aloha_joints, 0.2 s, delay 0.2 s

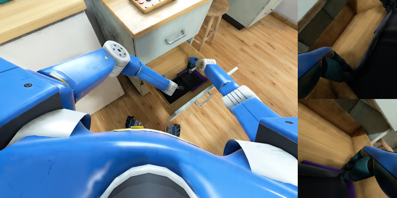R joints 40 23 -42 39 54 -23 -7, 697 -202 354, 9 3 -100, 95 31 9, 0, tips 15 38 126, 21 51 126, 4 49 125. L joints 64 8 -111 70 32 -72 132, 509 -19 349, 3 1 -100, -91 -41 -4, 0, tips 14 -38 126, 21 -50 126, 5 -51 126. Torso joints 326. Base. Camera 108 9 1090, 35 6 -93, 17 -99 0
[1.120, 0.135, -1.939, 1.224, 0.565, -1.250, 2.300, 0.00, 0.014, -0.038, 0.126, 0.021, -0.050, 0.126, 0.005, -0.051, 0.126, 0.691, 0.398, -0.728, 0.683, 0.935, -0.406, -0.129, 0.00, 0.015, 0.038, 0.126, 0.021, 0.051, 0.126, 0.004, 0.049, 0.125, 0.326, 0.000, 0.000, 0.000]

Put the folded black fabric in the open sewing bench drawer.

[1.113, 0.137, -1.940, 1.205, 0.566, -1.224, 2.281, 0.00, 0.016, -0.040, 0.124, 0.022, -0.057, 0.127, 0.004, -0.056, 0.125, 0.703, 0.376, -0.727, 0.641, 0.946, -0.383, -0.143, 0.00, 0.016, 0.040, 0.124, 0.021, 0.054, 0.126, 0.004, 0.056, 0.125, 0.326, 0.000, 0.000, 0.000]
